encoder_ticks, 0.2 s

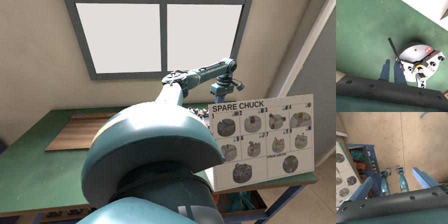R joints 107 18 -73 76 -79 115 -117, 475 -74 332, 0 0 -100, 0 -100 0, 110. L joints 74 74 -63 54 80 -96 -98, 425 650 117, 1 0 -100, -97 -24 -1, 12. Torso joints 362. Base. Head 80 34. Camera 46 87 489, 15 82 -56, 98 -18 0
3262,2252,1222,2917,1153,3357,722,110,2886,2889,1328,2662,2960,961,938,12,362,0,0,2048,2954,2432

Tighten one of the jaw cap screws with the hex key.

3262,2252,1222,2916,1153,3358,722,110,2875,2936,1301,2777,3002,974,1012,12,362,0,0,2048,2954,2432
